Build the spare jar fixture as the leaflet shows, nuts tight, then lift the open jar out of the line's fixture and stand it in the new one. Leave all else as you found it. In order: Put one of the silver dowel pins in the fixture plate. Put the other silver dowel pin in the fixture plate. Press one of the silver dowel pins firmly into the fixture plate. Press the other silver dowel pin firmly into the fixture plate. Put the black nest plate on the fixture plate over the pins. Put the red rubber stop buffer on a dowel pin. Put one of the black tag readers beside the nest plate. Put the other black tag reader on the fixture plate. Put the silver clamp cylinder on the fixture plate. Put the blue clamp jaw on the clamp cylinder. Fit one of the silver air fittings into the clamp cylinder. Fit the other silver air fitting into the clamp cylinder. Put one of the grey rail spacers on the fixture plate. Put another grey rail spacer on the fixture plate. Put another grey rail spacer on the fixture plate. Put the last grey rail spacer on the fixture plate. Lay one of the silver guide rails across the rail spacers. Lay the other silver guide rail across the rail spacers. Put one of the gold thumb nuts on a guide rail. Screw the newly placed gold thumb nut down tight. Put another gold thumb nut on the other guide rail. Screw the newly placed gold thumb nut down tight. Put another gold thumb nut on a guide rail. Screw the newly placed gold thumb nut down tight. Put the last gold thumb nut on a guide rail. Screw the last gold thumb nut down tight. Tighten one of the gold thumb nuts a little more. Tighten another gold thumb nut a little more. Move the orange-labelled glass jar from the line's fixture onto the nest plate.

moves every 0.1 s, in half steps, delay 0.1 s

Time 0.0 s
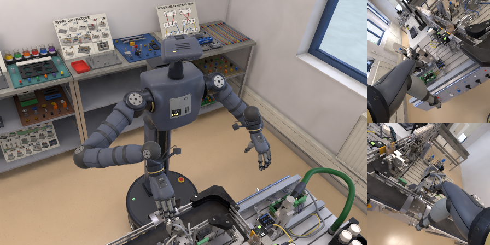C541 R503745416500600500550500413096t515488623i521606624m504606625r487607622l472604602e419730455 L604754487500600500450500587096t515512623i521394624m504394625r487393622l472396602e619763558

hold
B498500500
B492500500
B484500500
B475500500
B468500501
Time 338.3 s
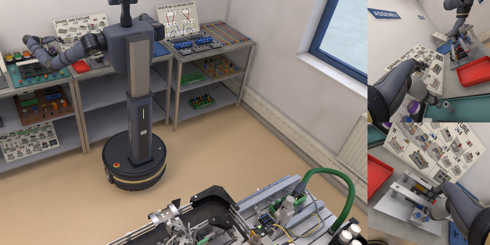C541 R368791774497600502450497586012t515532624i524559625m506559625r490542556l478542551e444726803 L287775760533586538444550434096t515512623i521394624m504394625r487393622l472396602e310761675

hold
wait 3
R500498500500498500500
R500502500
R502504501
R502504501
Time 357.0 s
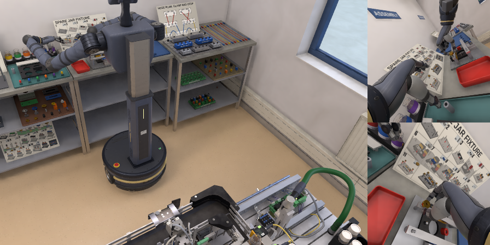C541 R339785777500600500450500586011t515529624i515564625m507545563r490543556l478542551e423721792 L287775760533586538444550434096t515512623i521394624m504394625r487393622l472396602e310760675

R500504500
R500506500
R500500500
hold
R500500500
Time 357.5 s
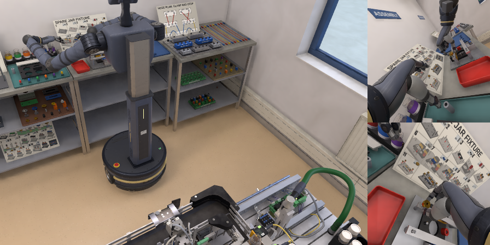C541 R339785777500600500450500586011t515529624i515564625m507545563r490543556l478542551e423721792 L287775760533586538444550434096t515512623i521394624m504394625r487393622l472396602e310760675

hold
hold
hold
hold
hold
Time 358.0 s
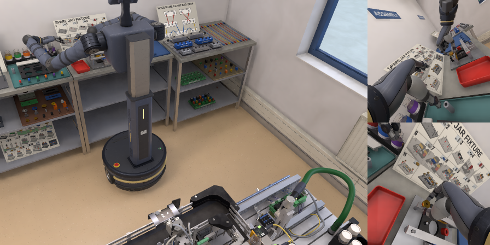C541 R339785777500600500450500586011t515529624i515564625m507545563r490543556l478542551e423721792 L287775760533586538444550434096t515512623i521394624m504394625r487393622l472396602e310760675

R500500497
hold
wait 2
R500500500
hold
R501502498
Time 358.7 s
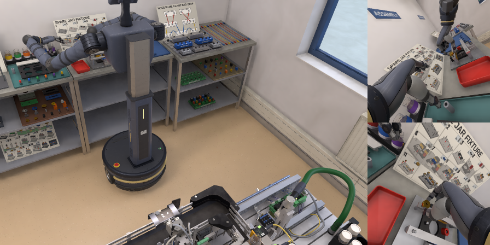C541 R339786776500600500450500586011t515529624i515564625m507545563r490543556l478542551e423721792 L287775760533586538444550434096t515512623i521394624m504394625r487393622l472396602e310760675

hold
R500502500
hold
R502502501
hold
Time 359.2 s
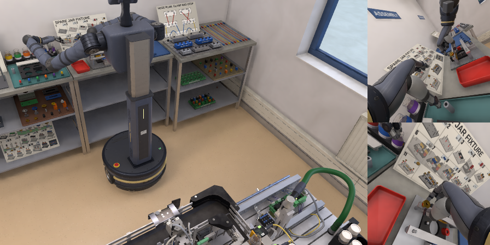C541 R339786776500600500450500586011t515529624i515564625m507545563r490543556l478542551e423722792 L287775760533586538444550434096t515512623i521394624m504394625r487393622l472396602e310760675

Rt500509498i502490498
R500500500
hold
hold
R501500498
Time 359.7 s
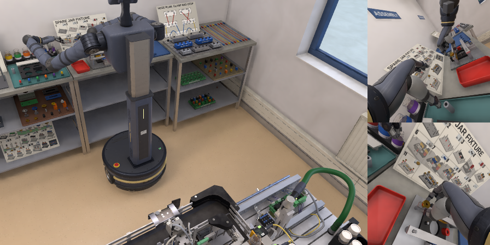C541 R339786777500600500450500586011t515529624i516564626m507545563r490543556l478542551e423722792 L287775760533586538444550434096t515512623i521394624m504394625r487393622l472396602e310760675

hold
R500502500
R500504500
hold
R500502500
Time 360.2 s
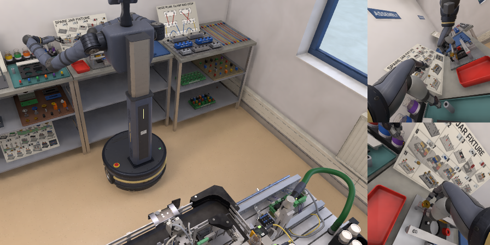C541 R339787776500600500450500586011t515529624i516564626m507545563r490543556l478542551e423722792 L287775760533586538444550434096t515512623i521394624m504394625r487393622l472396602e310760675

R500502500
R501502498
R501502498
hold
R500502500
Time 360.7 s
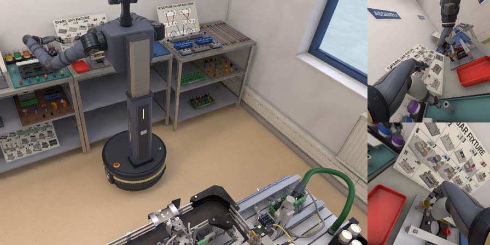C541 R339788776500600500450500586011t515529624i516564626m507545563r490543556l478542551e423723791 L287775760533586538444550434096t515512623i521394624m504394625r487393622l472396602e310760675

R502502501
R502504501
R502504501
R502504501
R500500500
hold
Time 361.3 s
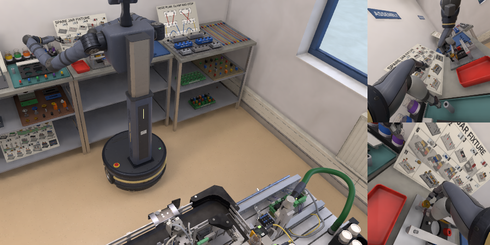C541 R339788776500600500450500586011t515529624i516564626m507545563r490543556l478542551e423723791 L287775760533586538444550434096t515512623i521394624m504394625r487393622l472396602e310760675

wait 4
R502500501t501506499i501494499m500500501r500500501l500500501
Rt500497500i500503500m500500502r500499502
Rt499495500i501505500m500500503l500499502
Rt494497500i506503500r500499502l501499502
Rt488501500i511499500m500500502r500500502l501499502
Rt485506500i514494500m500500502r500500502
Rt488509500i510492500l500500502
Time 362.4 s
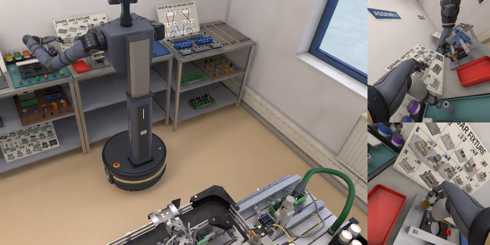C541 R339788777500600500450500586015t507526625i524567626m507545566r490542559l479541554e423723792 L287775760533586538444550434096t515512623i521394624m504394625r487393622l472396602e310760675

Rt496509500i504492500m500500502r500500501
Rt505510499i497490498r500500501
Rt509510499i494489497
Rt509506500i494492498r500500501
Rt508504500i494493498m500500501
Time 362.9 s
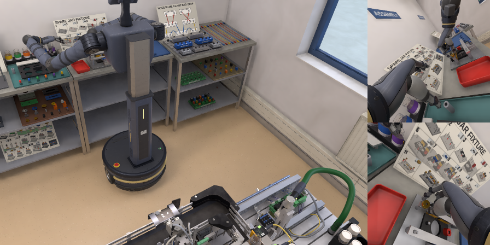C541 R339788777500600500450500586000t501536624i530558626m506545568r490542561l478541555e423723792 L287775760533586538444550434096t515512623i521394624m504394625r487393622l472396602e310760675

Rt509504499
Rt510505499i494493497
Rt510505498i493493496
Rt511506498i492493497l501500501
Rt511507498i493492497
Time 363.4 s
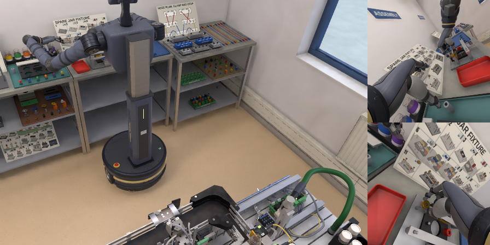C541 R339788777500600500449500586007t506531625i524562626m506545569r490542561l478541556e423723792 L287775760533586538444550434096t515512623i521394624m504394625r487393622l472396602e310760675

Rt510509497i494491497
Rt509510497
Rt504499500i497501500
Rt503497500i499504500
Rt501496500i499505500
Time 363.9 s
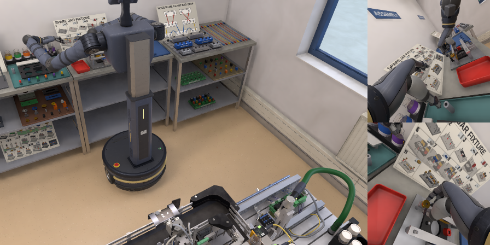C541 R339788777500600500449500586012t515528625i515565626m507545569r490542561l479541556e423723792 L287775760533586538444550434096t515512623i521394624m504394625r487393622l472396602e310760675

Rt497497499i503503499
Rt490500500i509500500
Rt485505500i515496500
Rt485508500i514493500
Rt492509500i508492500
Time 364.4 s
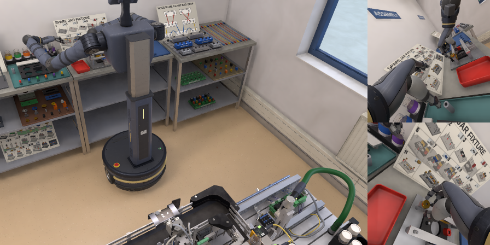C541 R339788777500600500450500586014t504527625i527566626m507545569r490542561l479541556e423723791 L287775760533586538444550434096t515512623i521394624m504394625r487393622l472396602e310760675

Rt501510500i500491499
Rt507511499i494489498
Rt509510499i494490497
Rt509505500i495493498
Rt509504499i495493497
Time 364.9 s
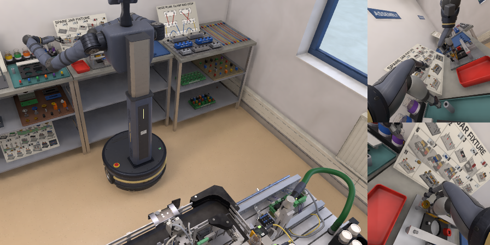C541 R339788777500600500450500586000t501536625i529558626m507545569r490542561l479541556e423723791 L287775760533586538444550434096t515512623i521394624m504394625r487393622l472396602e310760675

Rt510504499i494494497
Rt510505498i493494497
Rt511505498i493493497
Rt511507497i493493497
Rt511508497i494492497
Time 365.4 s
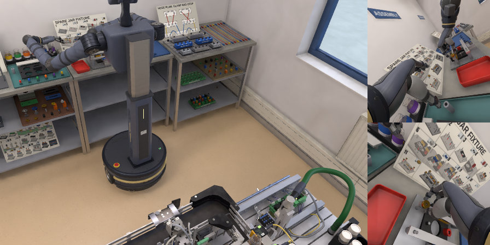C541 R339788777500600500449500586008t507531625i523562626m507545569r490542561l479541556e423723792 L287775760533586538444550434096t515512623i521394624m504394625r487393622l472396602e310760675

Rt510509497i495491497
hold
Rt503498500i497502500
Rt502496500i499505500
Rt499496500i501505500
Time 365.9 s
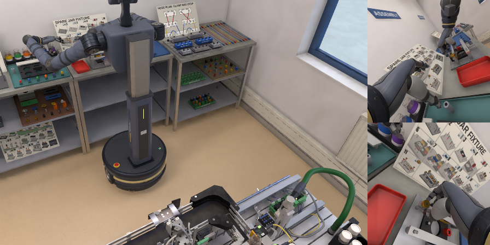C541 R339788777500600500449500586013t515527624i515565626m507545569r490542561l479541556e423723792 L287775760533586538444550434096t515512623i521394624m504394625r487393622l472396602e310760675

Rt493498500i507502500
Rt487503500i513498500
Rt484507500i515493500
Rt489509500i511492500
Rt497509499i503491499
